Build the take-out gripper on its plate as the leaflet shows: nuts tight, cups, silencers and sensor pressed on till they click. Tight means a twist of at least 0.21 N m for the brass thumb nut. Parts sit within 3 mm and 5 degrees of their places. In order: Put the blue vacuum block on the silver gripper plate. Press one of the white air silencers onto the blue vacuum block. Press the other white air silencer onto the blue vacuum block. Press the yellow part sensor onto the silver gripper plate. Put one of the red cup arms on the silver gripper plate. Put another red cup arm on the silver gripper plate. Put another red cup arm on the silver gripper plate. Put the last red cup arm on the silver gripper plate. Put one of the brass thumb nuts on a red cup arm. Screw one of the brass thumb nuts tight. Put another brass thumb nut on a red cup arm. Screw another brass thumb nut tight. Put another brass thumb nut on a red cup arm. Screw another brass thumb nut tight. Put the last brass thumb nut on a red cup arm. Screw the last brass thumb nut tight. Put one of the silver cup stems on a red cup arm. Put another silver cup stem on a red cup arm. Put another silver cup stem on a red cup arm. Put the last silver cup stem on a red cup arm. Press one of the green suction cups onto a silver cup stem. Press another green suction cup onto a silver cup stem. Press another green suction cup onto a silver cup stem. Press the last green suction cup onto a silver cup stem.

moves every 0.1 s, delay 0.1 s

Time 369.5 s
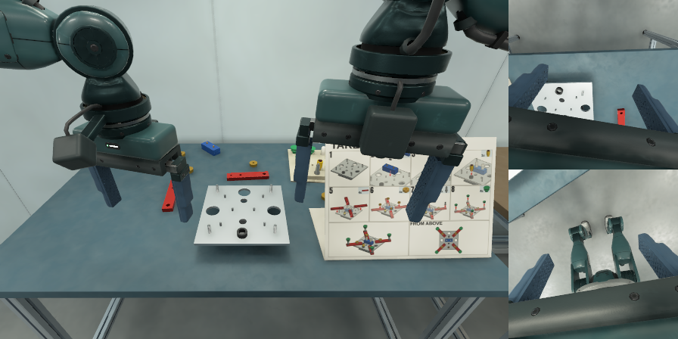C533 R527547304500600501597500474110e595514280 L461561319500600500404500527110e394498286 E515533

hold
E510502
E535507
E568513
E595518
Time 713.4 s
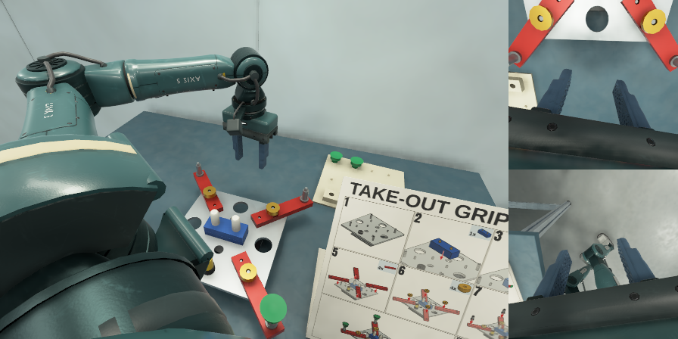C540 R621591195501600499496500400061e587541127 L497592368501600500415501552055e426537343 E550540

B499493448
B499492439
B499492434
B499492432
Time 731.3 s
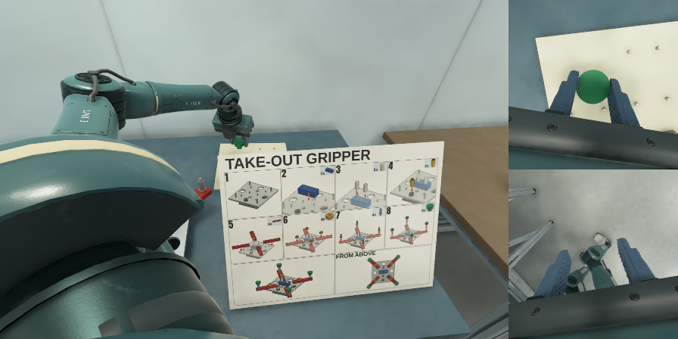C540 R621591195501600500495500400061e587541127 L486613419513591539594501466038e429542344 E550540

L481477443499503500500
L480477444499503500500
L479476444499503500500
L478475443499503500500e463493458
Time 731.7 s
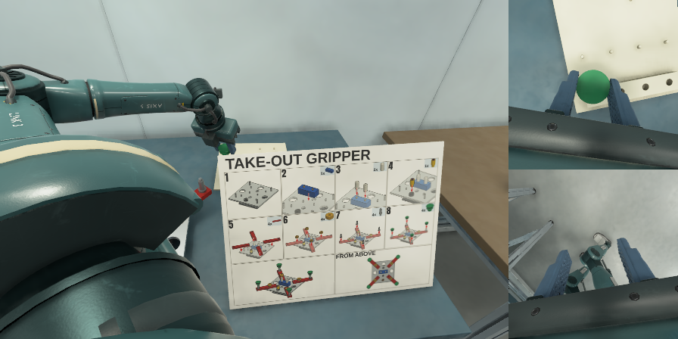C540 R621591195501600500495500400061e587541127 L477602394515591539593501462038e409537329 E550540

L478477442499503500500e466495454
L480479443499503500500e471494453
L481482448e477493454
L483486455499502500500e481496456
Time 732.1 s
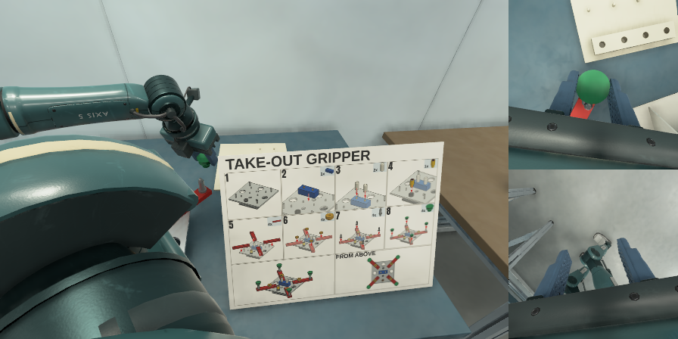C540 R621591195501600500495500400061e587541127 L468592369516591538591501459038e396534308 E550540

L488493468
L493500480499501500500
L496506490
L499508498
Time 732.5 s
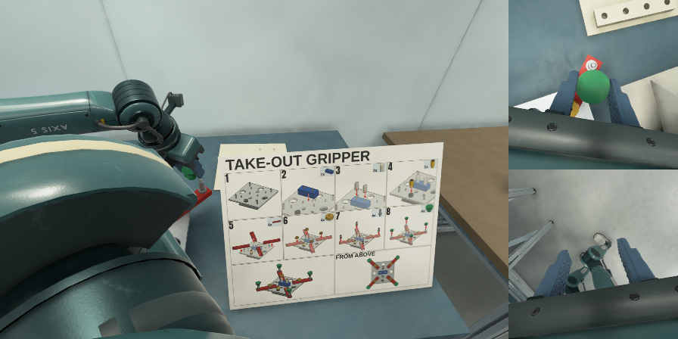C540 R621592195501600500495500400061e587541127 L464592359517591537590501457038e392534298 E550540

L500508500
L500506500
hold
hold
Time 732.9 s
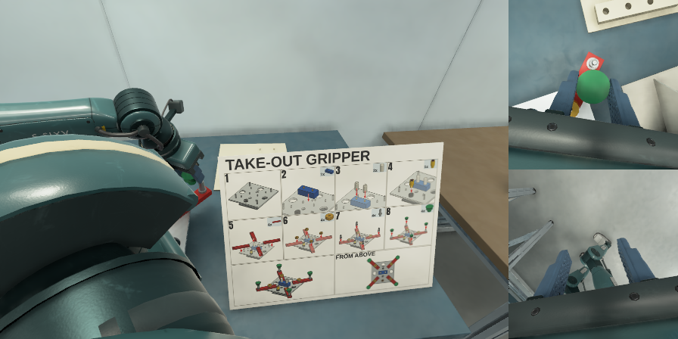C540 R621592195501600500495500400061e587541127 L464595359517591537590501457038e392534298 E550540

hold
L500500502
L501500504
L503500505
L503500505
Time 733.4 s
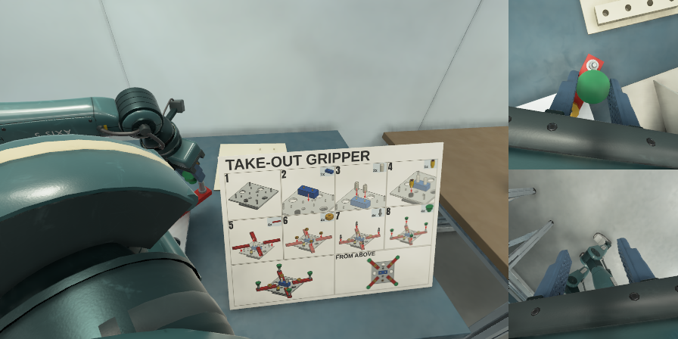C540 R621592195501600500495500400061e587541127 L465595361517591537590501457038e393534300 E550540

L502500505
L502500505
L502500505
L502500505
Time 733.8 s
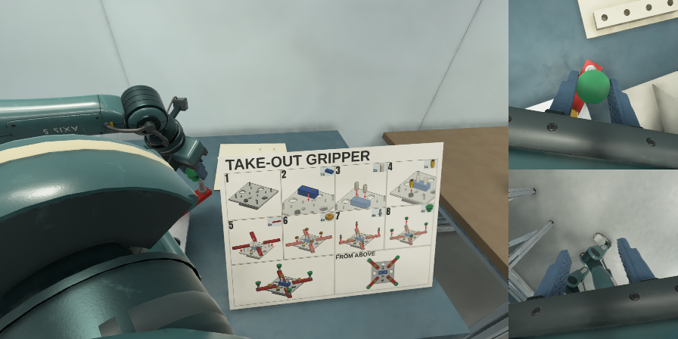C540 R621592195501600500495500400061e587541127 L466595363517591537590501457038e393534302 E550540

L502500505
L502501505
L502501505
L502501505
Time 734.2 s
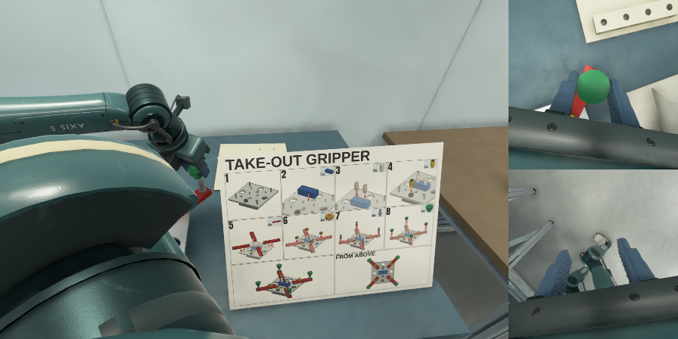C540 R621592195501600500495500400061e587541127 L467595365517591537590501457038e394534305 E550540

L501502504
L501504503
L500505501
L500505500
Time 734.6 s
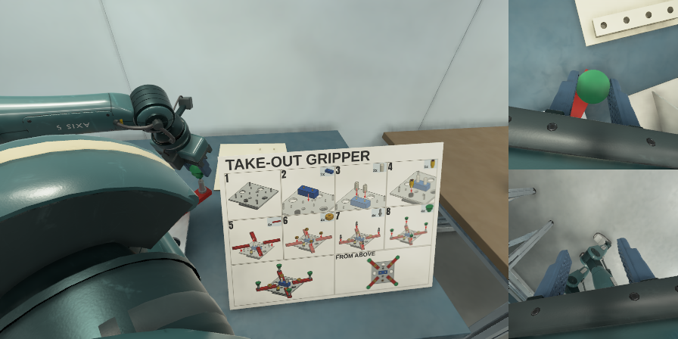C540 R621592195501600500495500400061e587541127 L467596366517591537590501457038e395534306 E550540

L500505500
L500506500
L500506500
L500505500
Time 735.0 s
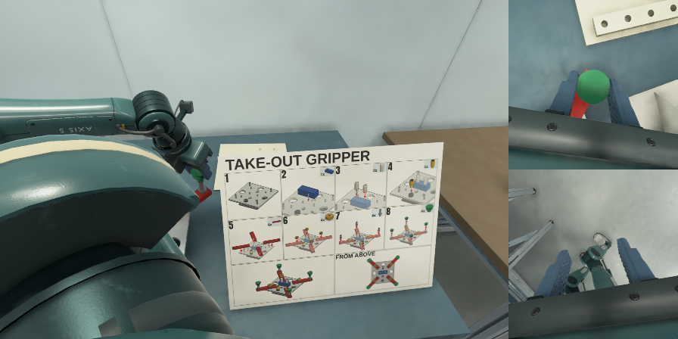C540 R621592195501600500495500400061e587541127 L467599366517591537590501457038e395534307 E550540

L500505500
L500505500e500505500
L499505500e500504500
hold
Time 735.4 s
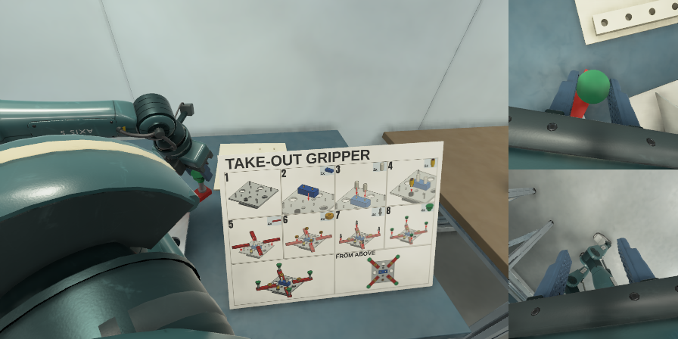C540 R621591195501600500495500400061e587541127 L467599366517591537590500457038e395534307 E550540

hold
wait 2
L499503501500500501500
L499502501500500501516
hold
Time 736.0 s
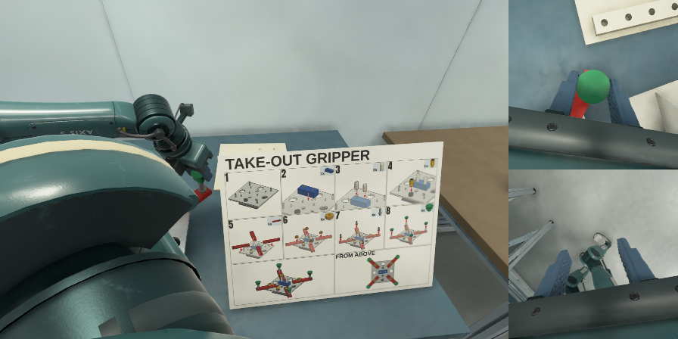C540 R621592195501600500495500400061e587541127 L467600366517591537590501457038e395534307 E550540

hold
hold
L500499500
L501496500
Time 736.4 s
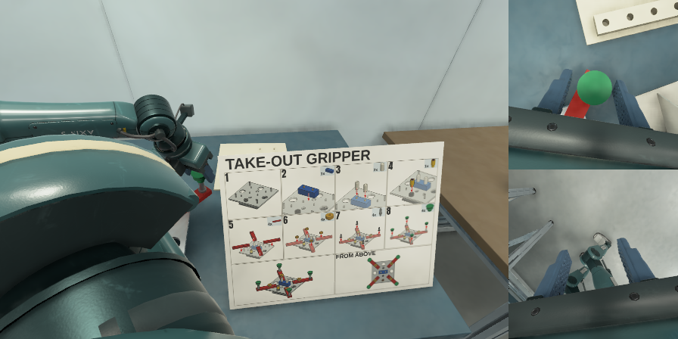C540 R621592195501600500495500400061e587541127 L467600366517591537590501457054e395534307 E550540

L501492500
L500488500
L499485501500500500506
L499483505498500501500
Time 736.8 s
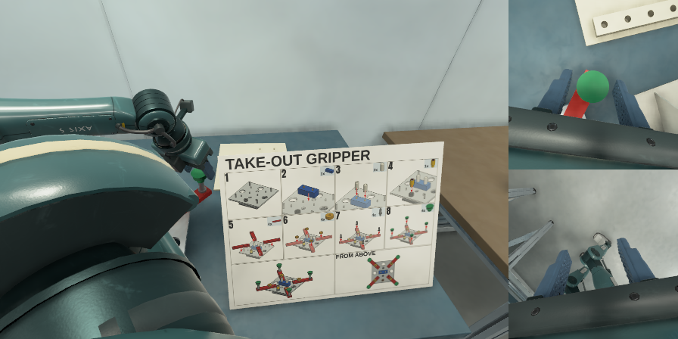C540 R621592195501600500495500400061e587541127 L467596366517591537590501457054e395534306 E550540

L499482511496500502500
L498478520494500503500
L497474528492500504500
L497472533490500505500
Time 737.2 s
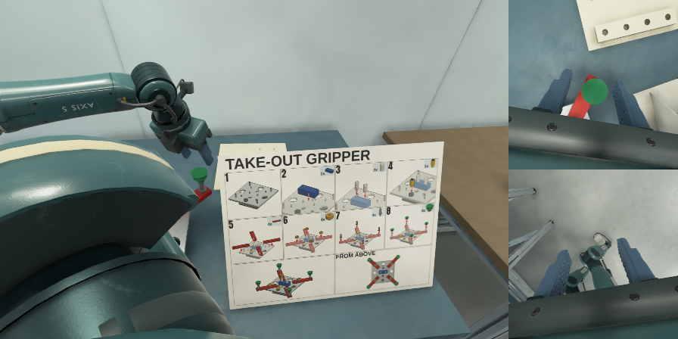C540 R621592195501600500495500400061e587541127 L466587373513594531590501457054e399534314 E550540

L497472535489500505500
L498476532490500505500
L498480527491500505500
L499485519494500503500
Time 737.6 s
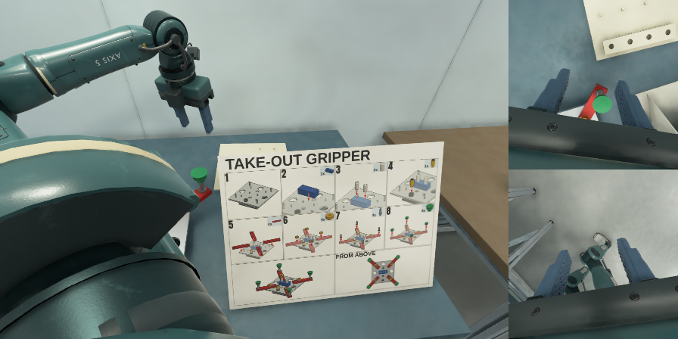C540 R621592195501600500495500400061e587541127 L465575387506599515590501457060e410536329 E550540

L499490513496500502500
L499494507
hold
hold
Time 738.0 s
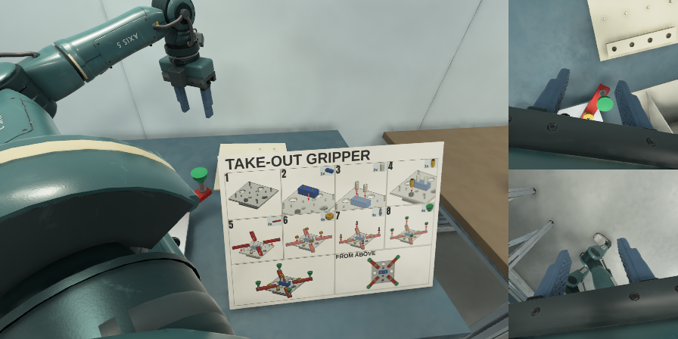C540 R621592195501600500495500400061e587541127 L465571392504600509590500457060e414536333 E550540

hold
hold
hold
hold
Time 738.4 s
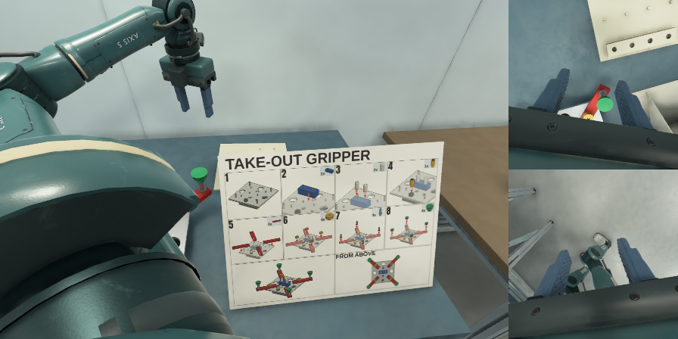C540 R621592195501600500495500400061e587541127 L465571392504599509590501457060e414536333 E550540

hold
hold
hold
hold
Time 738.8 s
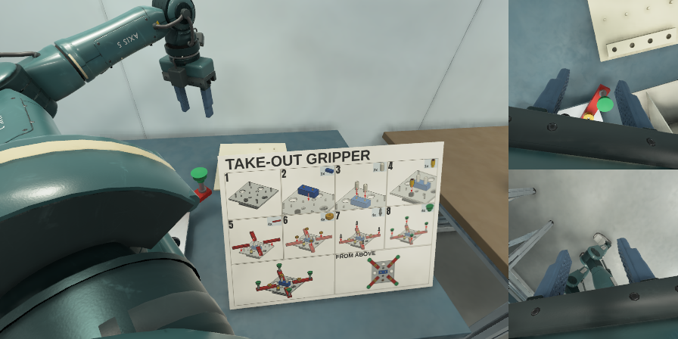C540 R621592195501600500495500400061e587541127 L465571392504599509590501457060e414536333 E550540

hold
hold
hold
hold
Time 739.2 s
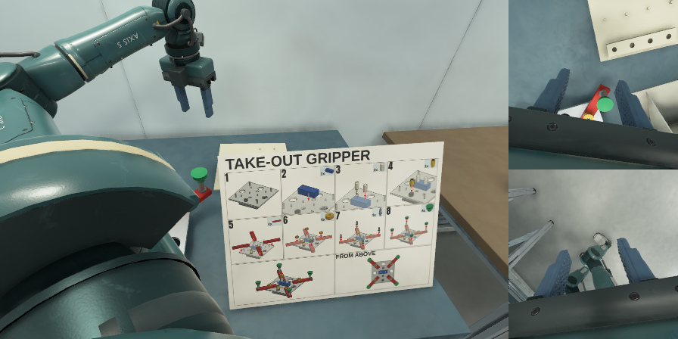C540 R621592195501600500495500400061e587541127 L465571392504599509590501457060e414536333 E550540

done
